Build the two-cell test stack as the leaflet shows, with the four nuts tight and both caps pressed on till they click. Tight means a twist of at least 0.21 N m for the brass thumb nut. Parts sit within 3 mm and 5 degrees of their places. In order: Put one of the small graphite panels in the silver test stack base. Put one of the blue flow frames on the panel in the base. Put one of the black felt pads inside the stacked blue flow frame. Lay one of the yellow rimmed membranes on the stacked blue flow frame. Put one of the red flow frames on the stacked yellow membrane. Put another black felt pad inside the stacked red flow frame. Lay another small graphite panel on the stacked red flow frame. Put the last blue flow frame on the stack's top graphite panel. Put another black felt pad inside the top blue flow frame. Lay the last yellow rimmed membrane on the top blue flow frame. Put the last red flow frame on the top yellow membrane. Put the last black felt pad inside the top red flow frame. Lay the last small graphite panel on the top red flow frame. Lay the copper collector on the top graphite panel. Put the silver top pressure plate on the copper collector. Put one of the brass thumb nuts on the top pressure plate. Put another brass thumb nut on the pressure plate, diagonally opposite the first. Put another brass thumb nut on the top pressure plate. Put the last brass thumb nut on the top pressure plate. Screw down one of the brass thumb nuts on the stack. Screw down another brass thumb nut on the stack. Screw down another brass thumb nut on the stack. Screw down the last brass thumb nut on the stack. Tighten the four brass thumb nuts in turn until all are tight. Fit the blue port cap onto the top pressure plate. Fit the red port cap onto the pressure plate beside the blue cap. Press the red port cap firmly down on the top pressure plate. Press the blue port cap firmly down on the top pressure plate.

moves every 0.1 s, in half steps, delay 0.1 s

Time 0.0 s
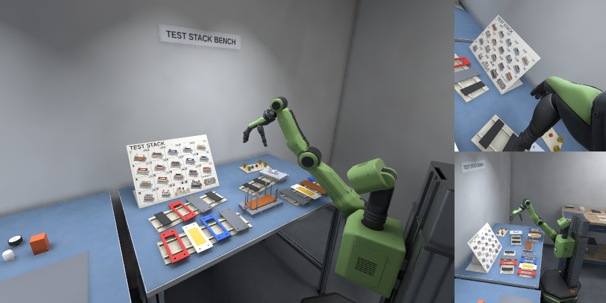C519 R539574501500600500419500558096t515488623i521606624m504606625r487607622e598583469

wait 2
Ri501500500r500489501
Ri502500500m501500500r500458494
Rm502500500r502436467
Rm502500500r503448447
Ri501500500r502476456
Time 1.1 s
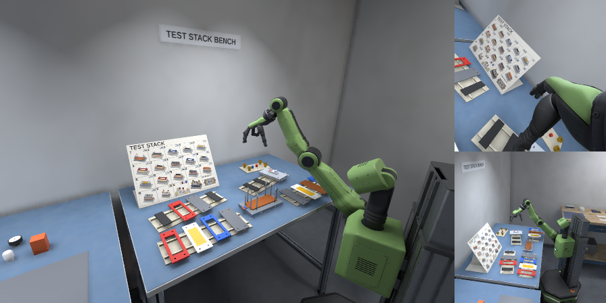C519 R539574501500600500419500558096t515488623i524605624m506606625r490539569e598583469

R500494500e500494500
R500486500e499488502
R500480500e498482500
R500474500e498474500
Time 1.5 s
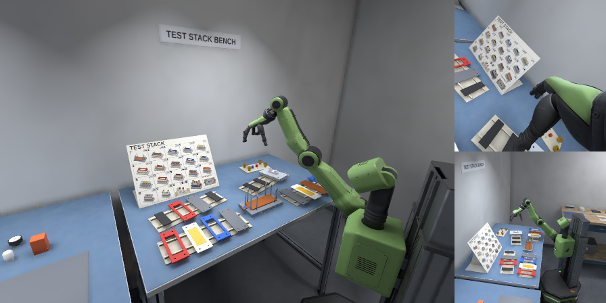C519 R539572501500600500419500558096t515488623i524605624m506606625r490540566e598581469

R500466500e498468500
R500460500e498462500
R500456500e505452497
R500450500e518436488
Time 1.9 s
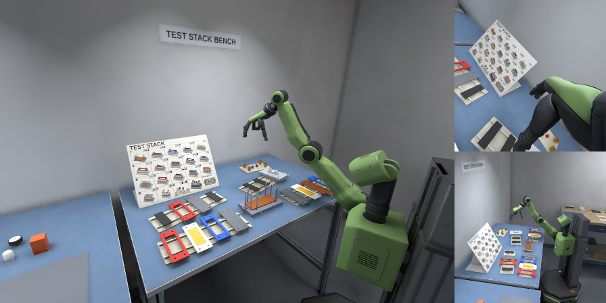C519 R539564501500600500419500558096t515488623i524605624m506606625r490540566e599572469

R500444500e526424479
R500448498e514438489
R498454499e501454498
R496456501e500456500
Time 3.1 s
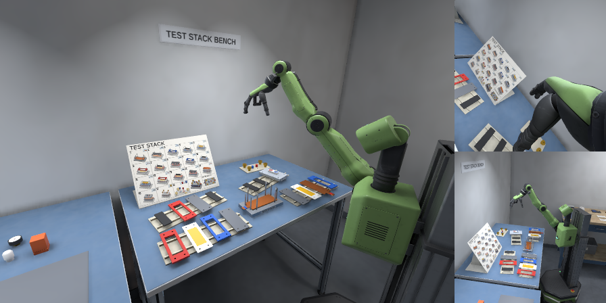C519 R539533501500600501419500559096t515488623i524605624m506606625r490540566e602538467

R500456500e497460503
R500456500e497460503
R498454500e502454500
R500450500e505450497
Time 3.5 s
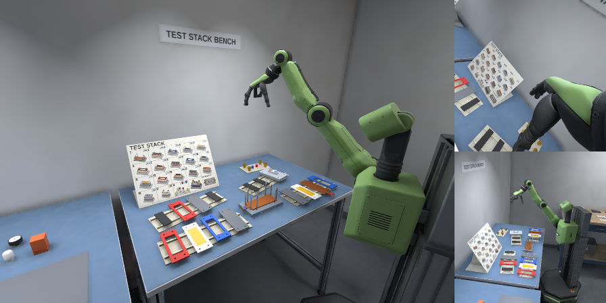C519 R539523501500600500419500559096t515488623i524605624m506606625r490540566e602528467

R500450500e505450497
R500452500e503452497
R498458500e495462503
R498458500e495464503
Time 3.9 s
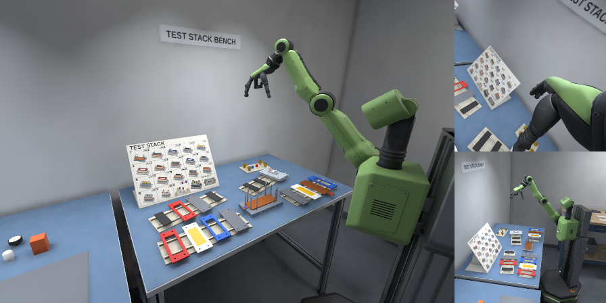C519 R539513500500600501419500559096t515488623i524605624m506606625r490540566e602518467

R498452500e503452497
R500450500e505450497
R501452498e500458500
R500456500e500456500
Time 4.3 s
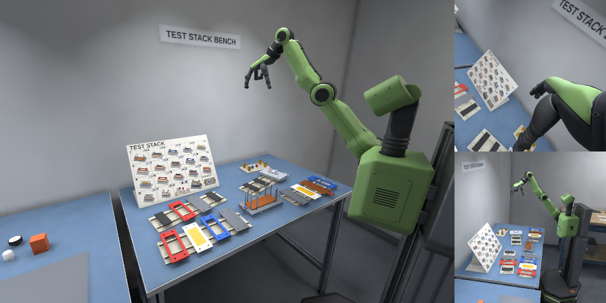C519 R539503500500600501419499559096t515488623i524605624m506606625r490540566e602508467

R498454500e503452497
R500452500e501454498
R500454498e498458500
R500456500e498458500
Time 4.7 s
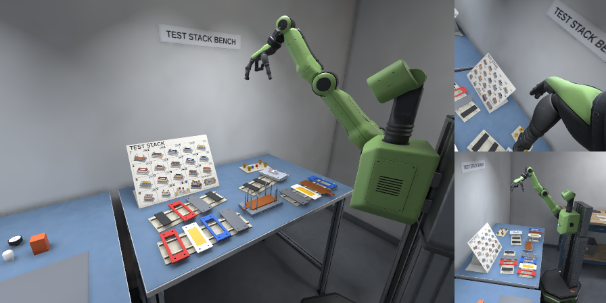C519 R539493500500600501419500559096t515488623i524605624m506606625r490540566e602498467

R498456500e499458502
R498452500e502454500
R500452500e502454500
R502456500e495464505
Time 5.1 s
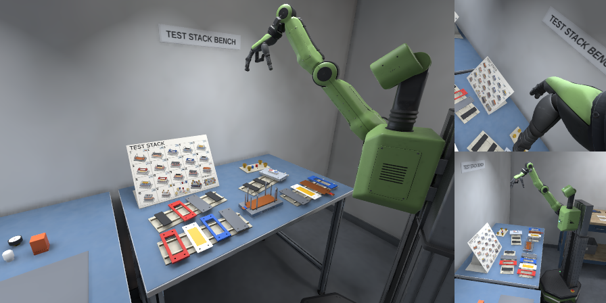C519 R539483501500600501419500559096t515488623i524605624m506606625r490540566e602488467

R500464500e482480512
R498472500e477490516
R498478500e488488509
R500484500e497486503
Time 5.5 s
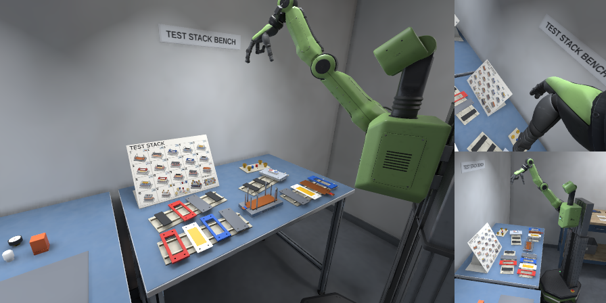C519 R539476501500600500419500558096t515488623i524605624m506606625r490540566e598485469

R501490498e502488500
Re502494500
R500498500
hold
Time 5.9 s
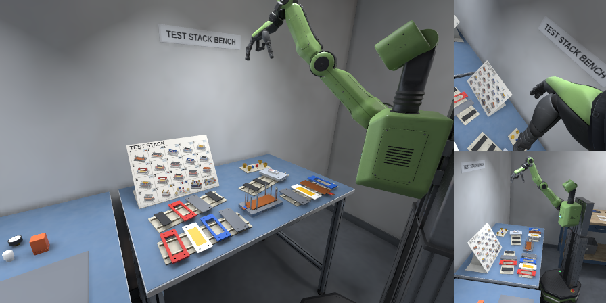C519 R539474500500600500419500558096t515488623i524605624m506606625r490540566e598483469

hold
hold
hold
R500490500e499494502
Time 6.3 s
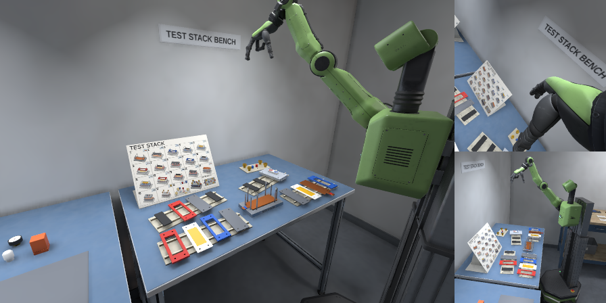C519 R539474500500600500419500558096t515488623i524605624m506606625r490540566e599483469

R500478500e499480502
R500466500e498466500
R500456500e507450494
R500444500e523426482
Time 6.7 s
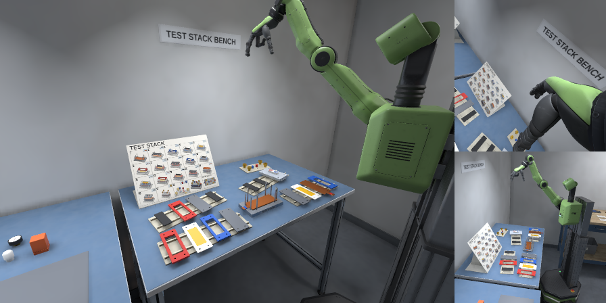C519 R539467501500600500419500558096t515488623i524605624m506606625r490540566e599476469

R501442498e524426482
R501446498e512440491
R498454500e500456500
R497456503e500456500
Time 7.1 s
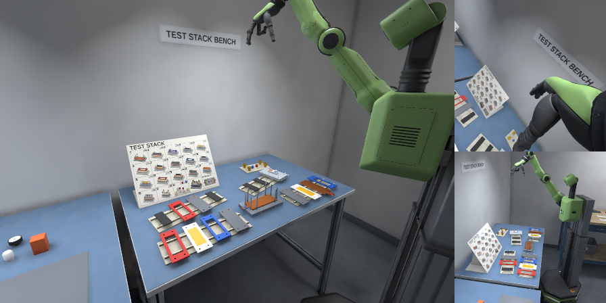C519 R539455500500600501419500559096t515488623i524605624m506606625r490540566e602462467

R497456503e498458500
R500454500e500456500
R501454498e500456500
R500452498e501454498
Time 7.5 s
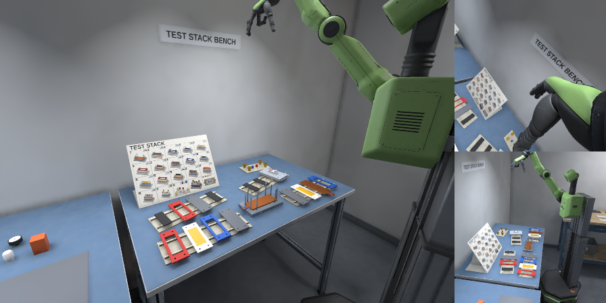C519 R539446501500600500419500559096t515488623i524605624m506606625r490540566e602452467

R498454500e498458500
R498456500e497462503
R500462500e484476512
R500472500e477494518
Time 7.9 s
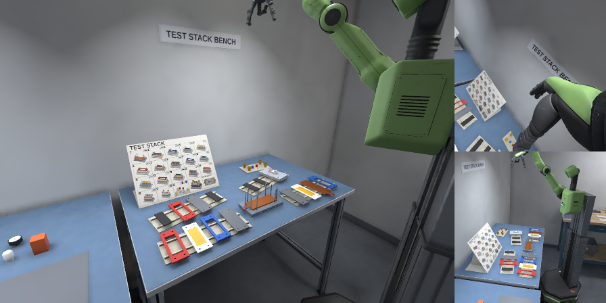C519 R539436500500600500419500558096t515488623i524605624m506606625r490540566e600444468

Re486498511
R498498500
hold
hold
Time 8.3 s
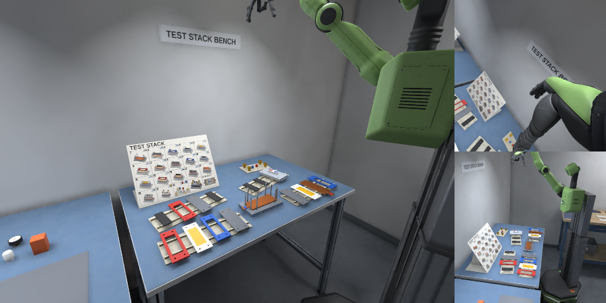C519 R539435501500600500419500558096t515488623i524605624m506606625r490540566e599444469

hold
R500498500t500501500i500499500m500499500
R491496506503500503500t500509501i500488501m500491500
R486496510504500507500t500511501i500485501m500488500
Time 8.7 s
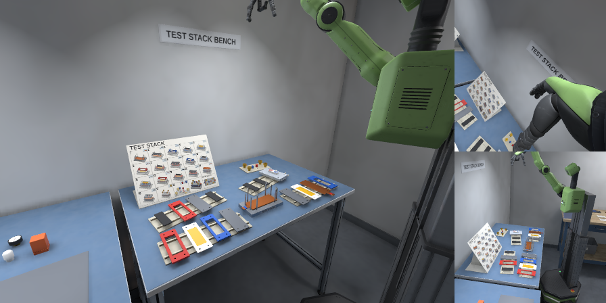C519 R538434501499600501419499558096t515490623i524602625m506604625r490540566e599443469

R499498502500500502500t500515501i500487500m500488500
R513502495497500497500t500507500i500495500m500490500
R513500493497500497500t500505500i500498500m500495500
Rt500504500i500498500m500499500
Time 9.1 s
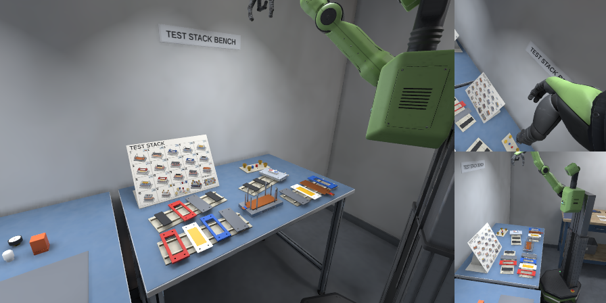C519 R539434501499600500419499558072t515503624i524590625m506590625r490540566e598445470

Rt500502500i500499500m500498500
hold
hold
B500500504
B500500511
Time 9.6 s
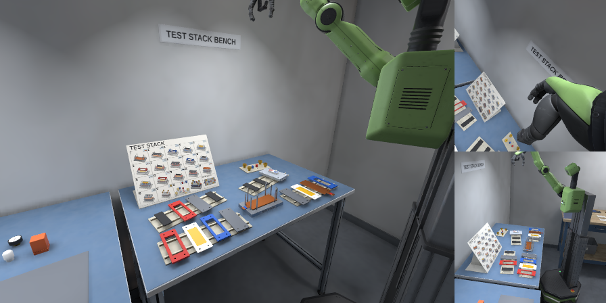C519 R539434501499600500419499558069t515505624i524589625m506588625r490540566e598445469

B500500520
B500500529
R497500497 B500500537
B500500543
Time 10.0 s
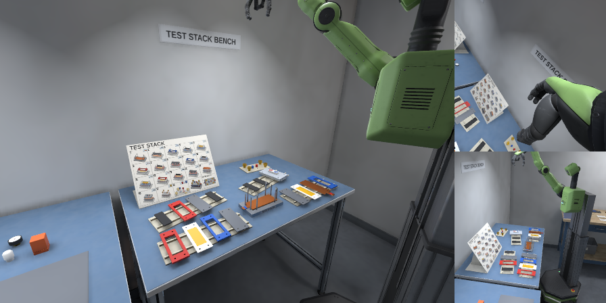C519 R532434493499600500415499553069t515505624i524589625m506588625r490540566e592445465

B500500550
R500500498 B500500556
B500500562
B500500567
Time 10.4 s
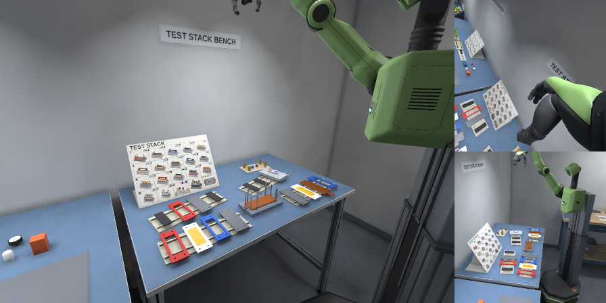C519 R518434475499600500408499539069t515505624i524589625m506588625r490540566e581445456

B500500572
B500500576
B500500579
R501498498 B500500581
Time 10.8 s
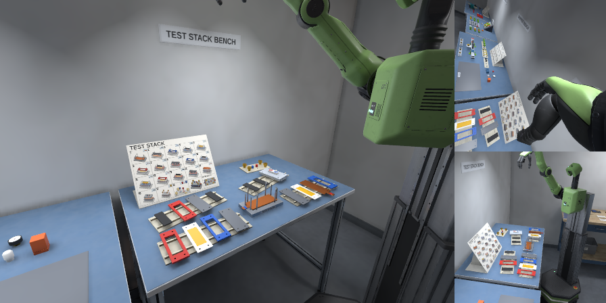C519 R503435445499600500402499518069t515505624i524589625m506588625r490540566e568445440

B500500583
B500500584
R500500498 B500500583
B500500582
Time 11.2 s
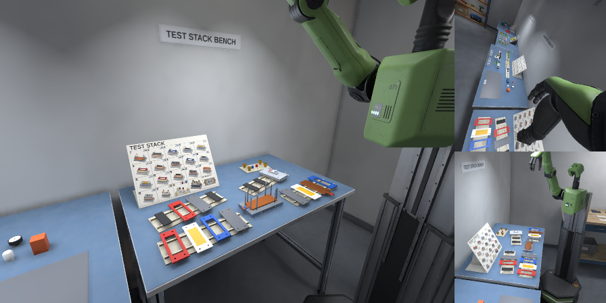C519 R494434408499600500400499493069t515505624i524589625m506588625r490540566e559445420

B500500580
B500500578
B500500575
B500500570
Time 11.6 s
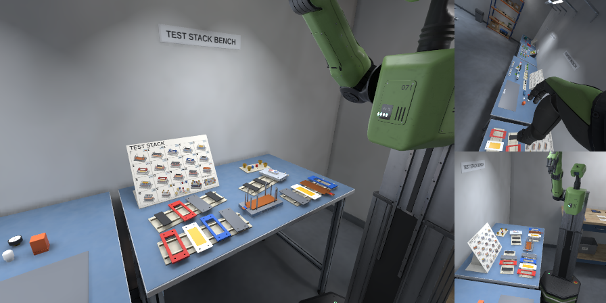C519 R495434372499600500405499469069t515505624i524589625m506588625r490540566e555445400

B500500566
B500500560
R500500502 B500500553
B500500547
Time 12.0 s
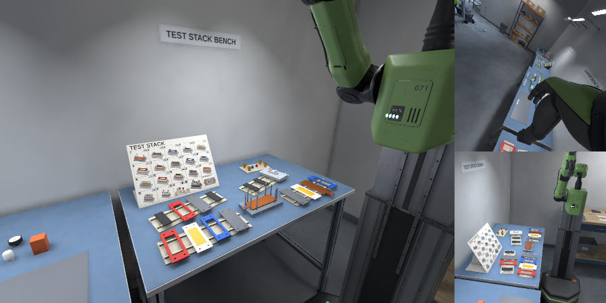C519 R502434344499600500413499451069t515505624i524589625m506588625r490540566e556445383

B500500540
R499500502 B500500532
B500500524
B500500517
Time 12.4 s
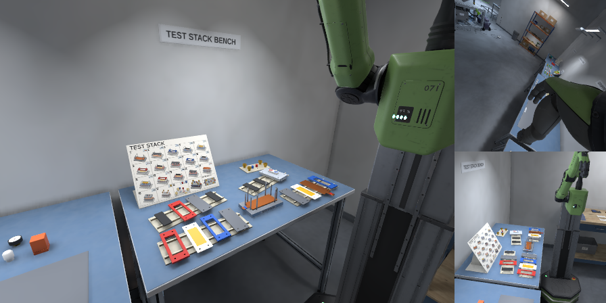C519 R508434329500600500419499442069t515505624i524589625m506588625r490540566e557445375

R499498504 B500500509
B503500502
B510500499
B521500499
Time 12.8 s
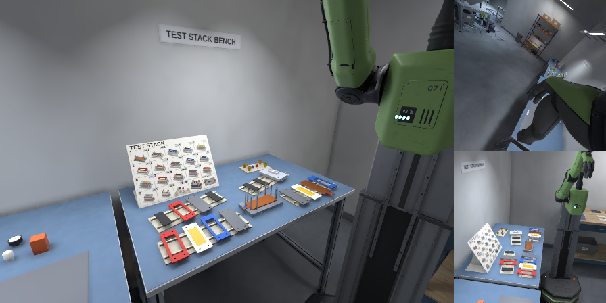C519 R510434326499600499420499440069t515505624i524589625m506588625r490540566e556444372

B531500500
B541500500
R492506492 B549500500
B556500500
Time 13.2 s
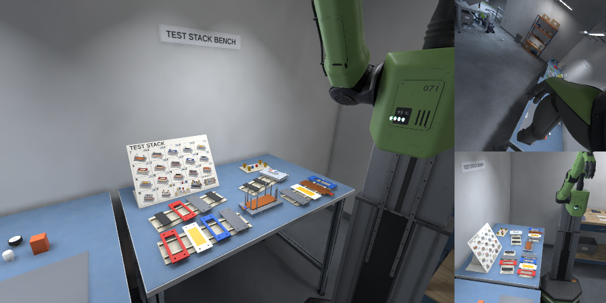C519 R498434317499600499420499440069t515505624i524589625m506588625r490540566e542445362

B561500500
B565500500
B567500500
B568500500
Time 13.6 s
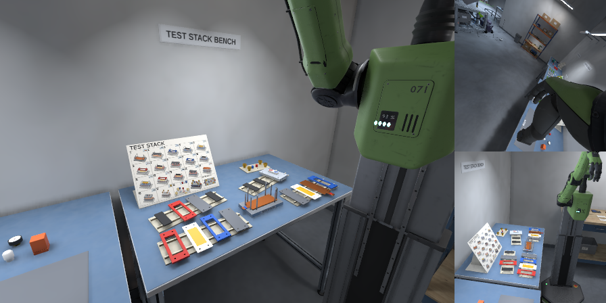C519 R476434301499600499420499440069t515505624i524589625m506588625r490540566e520445345

B567500500
B564500500
B560500500
B553500500
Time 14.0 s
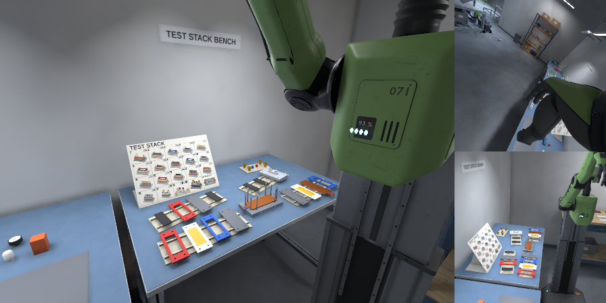C519 R453435283500600500420499440069t515505624i524589625m506588625r490540566e498445329

B545500500
B537500500
B528500500
B517500500
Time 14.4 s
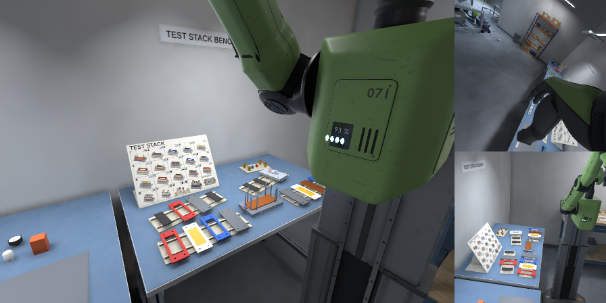C519 R437435272500600500420500440069t515505624i524589625m506588625r490540566e484445319

B507500500
hold
hold
hold
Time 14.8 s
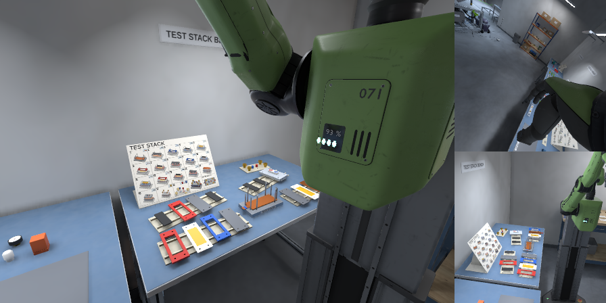C519 R436434270500600499420499440069t515505624i524589625m506588625r490540566e483445318

hold
hold
B500500497
B499500487
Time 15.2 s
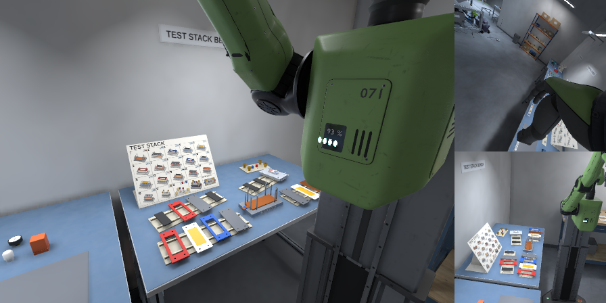C519 R435434270500600499420499440069t515505624i524589625m506588625r490540566e483445318

B498500472
R501498506 B497500458
B496500447
R497500505 B495500438
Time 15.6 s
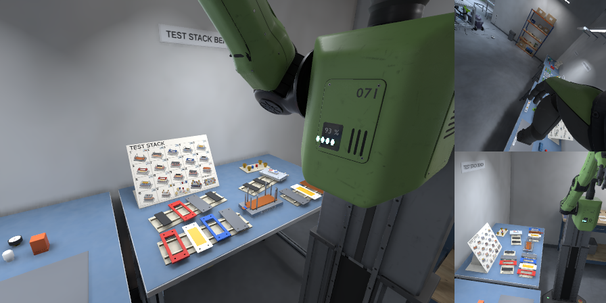C519 R431434284499600500415499448069t515505624i524589625m506588625r490540566e482445328

R499500504 B494500431
B494500426
B494500425
B495500428
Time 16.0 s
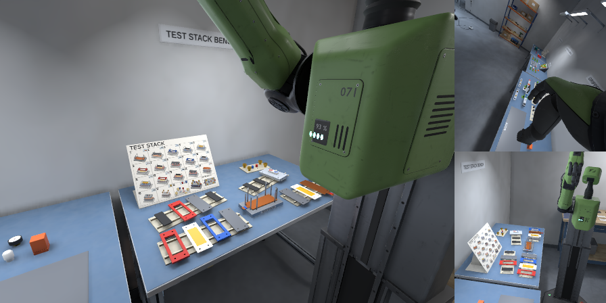C519 R425434316499600500406499467069t515505624i524589625m506588625r490540566e484445349

B495500433
B495500440
B496500450
R501498496 B497500463
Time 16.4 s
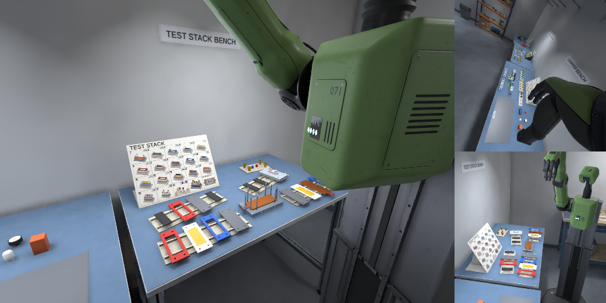C519 R425434346499600500401499486069t515505624i524589625m506588625r490540566e489445365

B498500477
R499500494 B499500490
R498500492
hold
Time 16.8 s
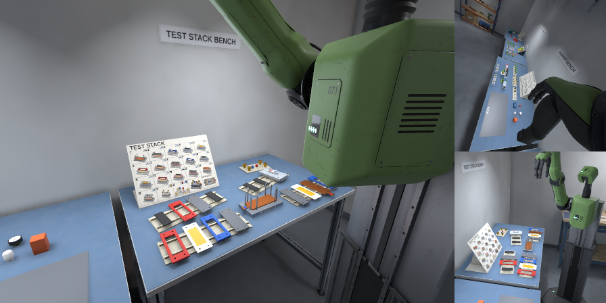C519 R426434354499600500400499492069t515505624i524589625m506588625r490540566e491445369

hold
hold
hold
hold
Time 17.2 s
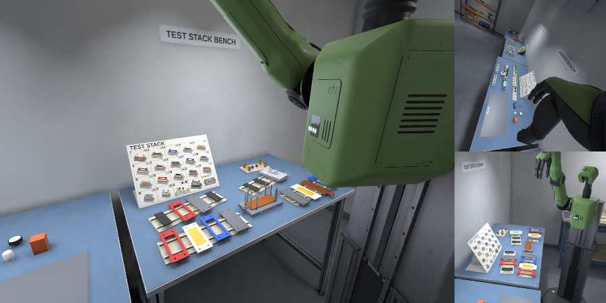C519 R426434354499600500400499492069t515505624i524589625m506588625r490540566e491445368

hold
R487512507498504499500
R474526521495506497500
R455544537491512496500
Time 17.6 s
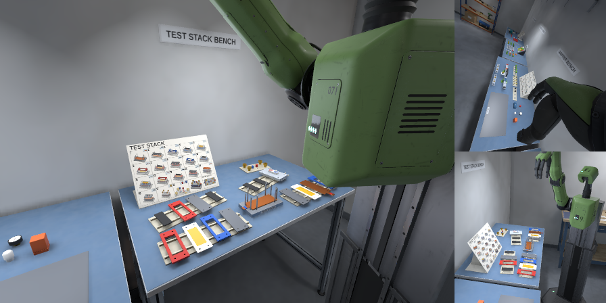C519 R425436354500600499400500493069t515505624i524589625m506588625r490540566e489446370

R442560549486518495500
R439572555486520493500
R445574556488520493500
R452576557488522493500
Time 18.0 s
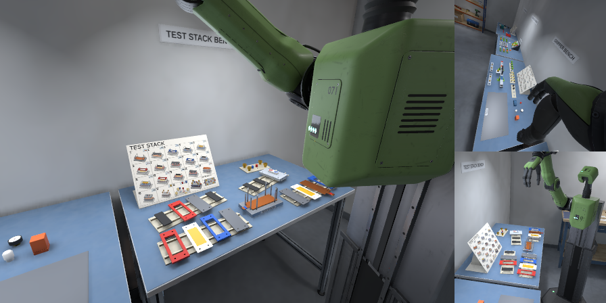C519 R413449365504599489400504506069t515505624i524589625m506588625r490540566e481457376

R458578557490522492500
R463582560490524492500
R467584561490524492500
R472586562492524492500
